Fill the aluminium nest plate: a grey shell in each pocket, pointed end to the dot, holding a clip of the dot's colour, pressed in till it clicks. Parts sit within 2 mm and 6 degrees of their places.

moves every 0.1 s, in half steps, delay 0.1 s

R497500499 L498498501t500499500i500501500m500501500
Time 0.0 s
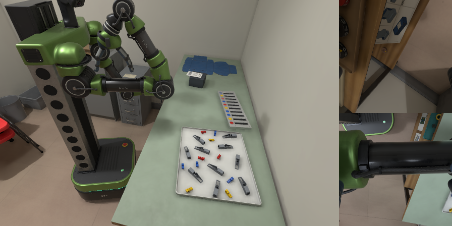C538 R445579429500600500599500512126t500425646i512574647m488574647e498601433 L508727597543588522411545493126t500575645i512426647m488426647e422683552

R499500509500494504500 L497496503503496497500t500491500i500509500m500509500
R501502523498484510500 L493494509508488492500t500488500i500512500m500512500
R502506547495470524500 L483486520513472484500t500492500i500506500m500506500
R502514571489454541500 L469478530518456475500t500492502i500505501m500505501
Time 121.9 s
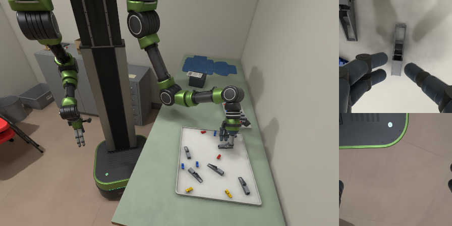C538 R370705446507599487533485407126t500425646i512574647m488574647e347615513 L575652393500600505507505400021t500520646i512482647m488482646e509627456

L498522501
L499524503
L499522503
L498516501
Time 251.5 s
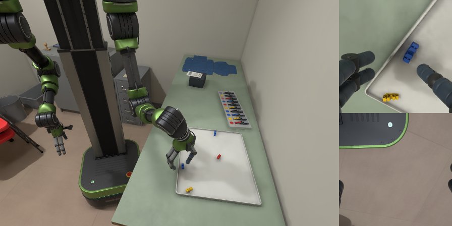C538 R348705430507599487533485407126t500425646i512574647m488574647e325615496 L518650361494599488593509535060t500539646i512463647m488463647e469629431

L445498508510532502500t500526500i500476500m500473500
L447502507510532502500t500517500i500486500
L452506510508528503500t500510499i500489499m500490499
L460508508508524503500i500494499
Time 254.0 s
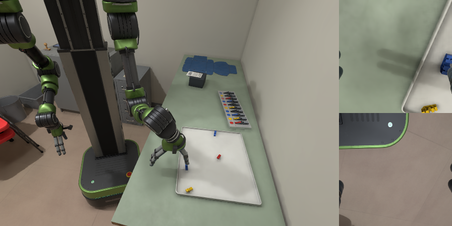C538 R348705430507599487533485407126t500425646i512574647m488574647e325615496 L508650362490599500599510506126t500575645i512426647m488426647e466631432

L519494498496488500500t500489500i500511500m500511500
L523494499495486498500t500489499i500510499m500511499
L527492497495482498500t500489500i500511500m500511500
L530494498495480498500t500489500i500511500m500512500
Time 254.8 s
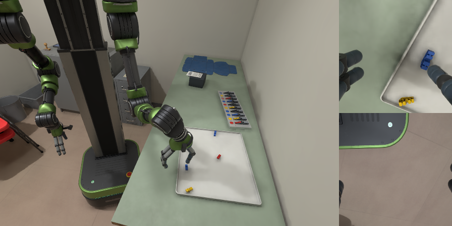C538 R348705430507599487533485407126t500425646i512574647m488574647e325615496 L516649361492599493597510523076t500547646i512454647m488455647e469629430

L533506497493478499500t500488500i500512500m500512500
L532508497495480498500t500488500i500512500m500512500
L530510498495482498500t500488500i500512500m500512500
L528510499495482498500t500488500i500512500m500512500
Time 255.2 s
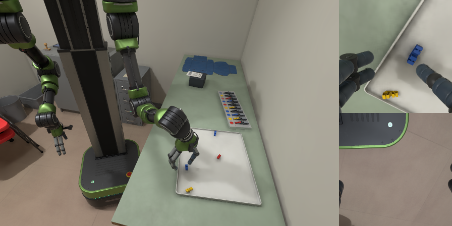C538 R348705430507599487533485407126t500425646i512574647m488574647e325615496 L522650360494599488593510535048t500533646i512467647m488469647e471628429

L523510499495484498500t500487500i500513500m500512500
L519508498495486498500t500498499i500502499m500502499
L513504499t500494498i500505499m500505499
Lt500499500i500502500m500501500
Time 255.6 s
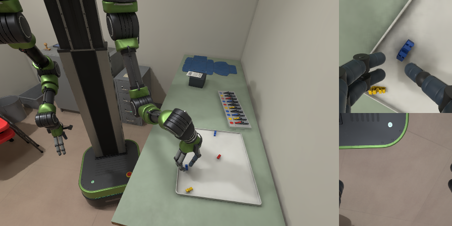C538 R348705430507599487533485407126t500425646i512574647m488574647e325615496 L526652359496599485590510543022t500520646i512480647m488481647e473628429

Lt500495500i500504500m500503500
Lt500494499i500505499m500504499
Lt500499500i500503500m500502500
Lt500499500
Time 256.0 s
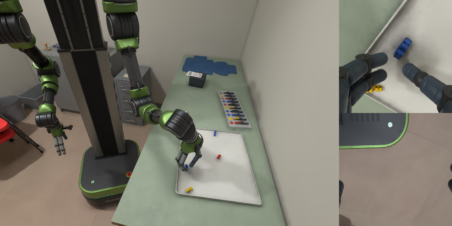C538 R348705430507599487533485407126t500425646i512574647m488574647e325615496 L527652359496599484589510545016t500516645i512483646m488483646e473628429

Lt500497499i500503499m500503499
Lt500500501i500501500m500500501
L499502503t500502501m500500501
L498510501502502499500i500499501
L498518501
L498524501500504500500
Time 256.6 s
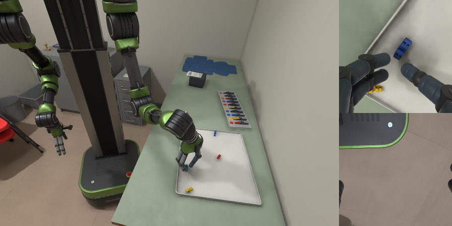C538 R348705430507599487533485407126t500425646i512574647m488574647e325615496 L527653359497599484589510544014t500516645i512485646m488484647e473628429

L499526503500502500500
L499524503
L499518503
hold
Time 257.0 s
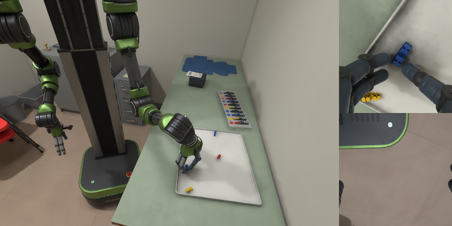C538 R348705430507599487533485407126t500425646i512574647m488574647e325615496 L527657359496599485590510543015t500516645i512485647m488484647e472628430

hold
hold
Lt500496500i500505500m500506500
hold
Lt500496501i500505500m500506500
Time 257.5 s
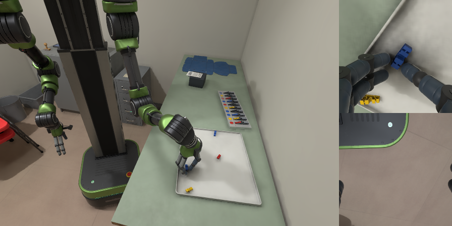C538 R348705430507599487533485407126t500425646i512574647m488574647e325615496 L527658359497599485590509543013t500515645i512485647m488485647e472628430

Lt500496501i500506500m500506500
L498502501t500496501i500506500m500506500
Lt500498499i500502499m500502499
Lt500495497i500504497m500503498
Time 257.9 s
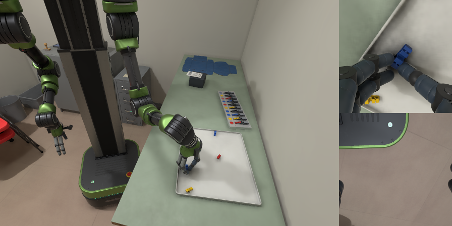C538 R348705430507599487533485407126t500425646i512574647m488574647e325615496 L527658359497599485590509543003t500511646i512490648m488493647e472628430

Lt500494496i500505496
L498492501t500494497i500507497m500504498
L499472503i500508498m500503499
L512446519496494500500t500496499
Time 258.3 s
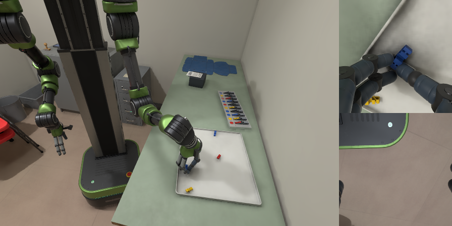C538 R348705430507599487533485407126t500425646i512574647m488574647e325615496 L527658359496599485590510543000t500509644i512489646m488496645e472629430

L536426548490484498500
L560422581484470494500
L578432606478460490500
L586446622475452487500
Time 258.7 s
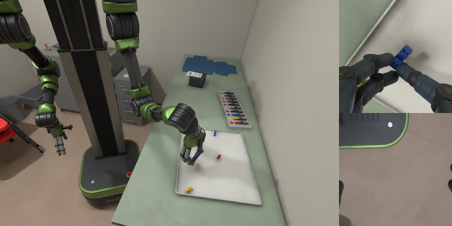C538 R348705430507599487533485407126t500425646i512574647m488574647e325615496 L532648365499598480586511550000t500509645i512490647m488497645e474629432

L594458630472448486500
L595466631475446487500
L595474631476444489500
L597478631479442492500
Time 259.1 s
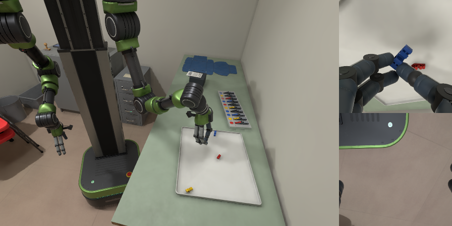C538 R348705430507599487533485407126t500425646i512574647m488574647e325615497 L548640386514593467569514571000t500509645i512490647m488498645e476632442

L597484631480440493500
L597488631482440493500
L597492631482440494500
L597496631484440494500
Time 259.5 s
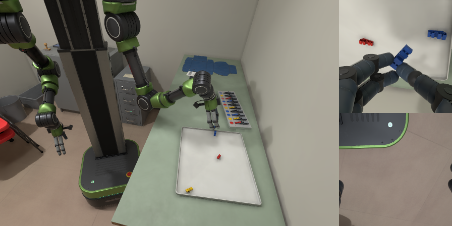C538 R348705430507599487533485407126t500425646i512574647m488574647e326615497 L565636408530588463543522588000t500509645i512490647m488498645e479632449

L597500631485440495500
L598504630486440497500
L598508630487440499500
L598516628488442497500i500509497
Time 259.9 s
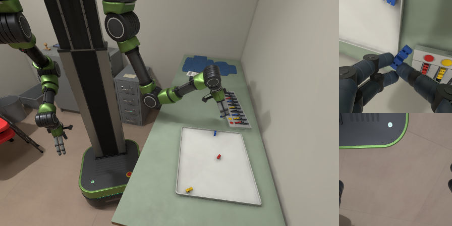C538 R348705430507599487533485407126t500425646i512574647m488574647e326615497 L582636430544584468511531595000t500509645i512490647m488498645e486630454

L596522629489446489500
L590532620492452486500
L581542609494460485500
L561546583495470489500
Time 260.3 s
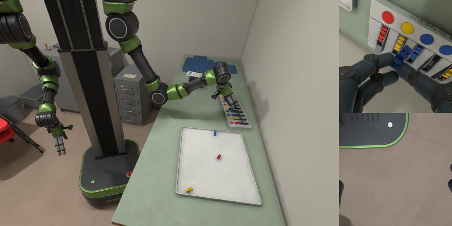C538 R348705430507599487533485407126t500425646i512574647m488574647e326615497 L599640452556580478482538591000t500510645i512490648m488498645e494627459

L538544553499480492500
L518532527
L507518510
hold
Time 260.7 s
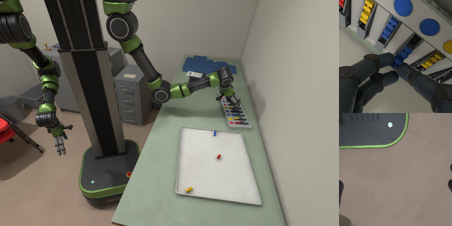C538 R349705430507599487533485407126t500425646i512574647m488574647e326615497 L608648463563576485472541587000t500510645i512490648m488498645e497626462

hold
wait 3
L497498499
L497496497
hold
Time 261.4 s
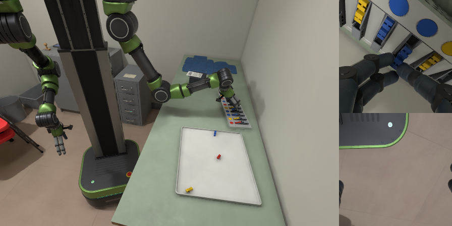C538 R348705430507599487533485407126t500425646i512574647m488574647e326615497 L608649464563576485471540587000t500510645i512490648m488498645e496626462

hold
Lt500496499i500509496
hold
hold
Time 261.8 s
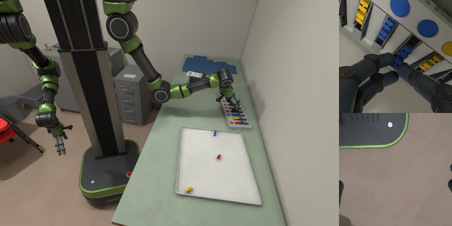C538 R348705430507599487533485407126t500425646i512574647m488574647e326615497 L608648464563576485471540587000t500510645i512490647m488498645e496626462

L496502506478506500500
L496506510459510500500
L497510512461510499500
L497512508476506499500
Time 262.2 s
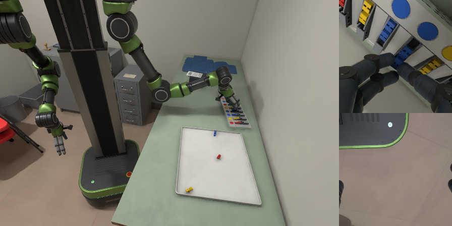C538 R348705430507599487533485407126t500425646i512574647m488574647e325615496 L608649464562574473474552582000t500510646i512490647m488498645e496627464

L496512502489504500500
L498510501
L498508501
L499506503
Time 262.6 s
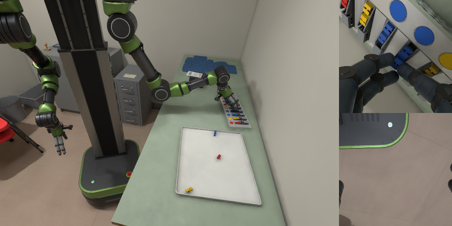C538 R348705430507599487533485407126t500425646i512574647m488574647e326615497 L608651465561571466476557578000t500510646i512490647m488498645e495627467

L498502505502498499500
L498500505506496499500
L498500501517490499500
L498500494525486502500t500496498i500508496m500499500
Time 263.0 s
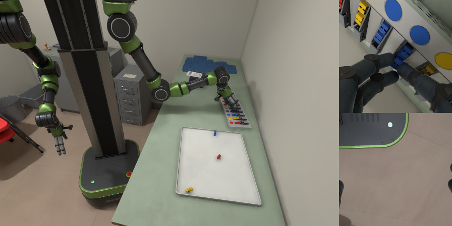C538 R348705430507599487533485407126t500425646i512574647m488574647e326615497 L608652466562572469475556579000t500510646i512490647m488498645e495627467

L502502490529486516500t500498499i500505498m500498501
L506502489525488528500
L509500492517494541500m500498501
L509500496510496544500
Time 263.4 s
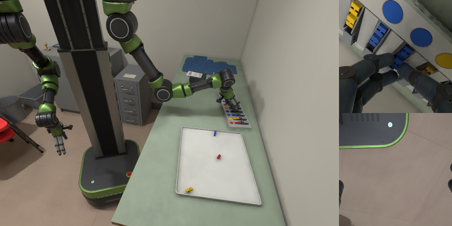C538 R348705430507599487533485407126t500425646i512574647m488574647e325615496 L608653465556581485464541584000t500511645i512490647m488496645e499625463

L506498498503500533500
L500498500502500519500
hold
hold
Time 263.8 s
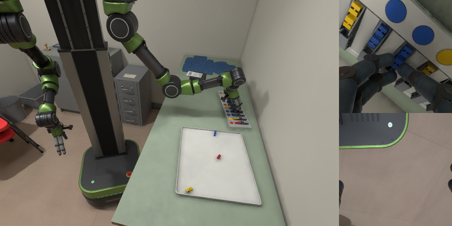C538 R349705430507599487533485407126t500425646i512574647m488574647e326615497 L609653464541590487457531585001t500511645i512490647m488495646e510617462

L498498501
hold
hold
hold
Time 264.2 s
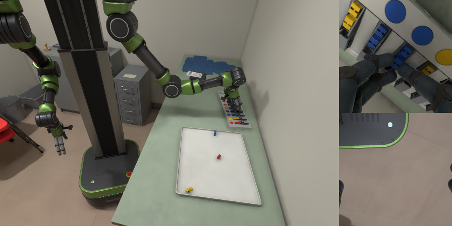C538 R348705430507599487533485407126t500425646i512574647m488574647e326615497 L609653464540591487457531585001t500511645i512490647m488495646e510617462

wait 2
Lt500499500i500503499
Lt500499500i500501500
Lt500502500i500498500m500498500
Lt500503500i500497500m500497500
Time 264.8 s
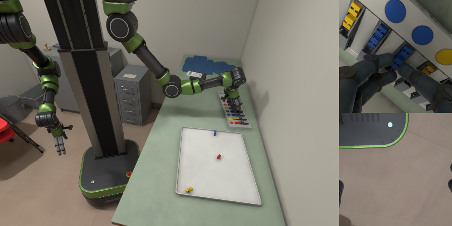C538 R348705430507599487533485407126t500425646i512574647m488574647e326615497 L609653464540591487457531585002t500511646i512490647m488495646e510617462

Lt500504500i500496500m500495500
Lt500505500i500495500m500492501
L498498501t500503500i500497500
Lm500495501
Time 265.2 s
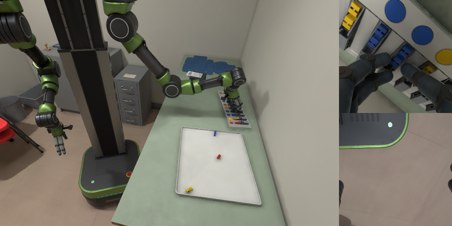C538 R348705430507599487533485407126t500425646i512574647m488574647e326615497 L609653464540591487457531585012t500516646i512485647m488489646e510617462

Li500500499m500497500
hold
L498492501503504501500
L496484500507512501500
L496478500513524505500
L491482499520538507500
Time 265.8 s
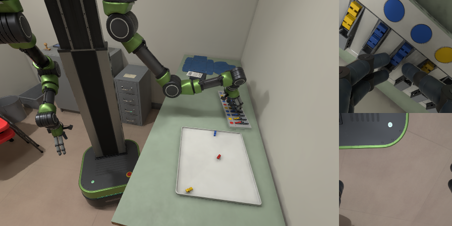C538 R348705430507599487533485407126t500425646i512574647m488574647e326615497 L609653465539591488459530586015t500516646i512485646m488485647e510617462

L489488500525546509500
L488494498530550509500
L488496497530550509500
L488496497530550509500
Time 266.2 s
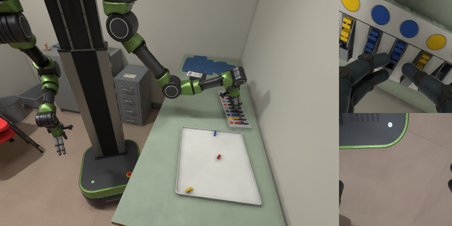C538 R348705430507599487533485407126t500425646i512574647m488574647e326615497 L607651465532594491480516597015t500516646i512485646m488485647e510617460

L489496500525540507500
L492494501515526505500
L496496500
hold
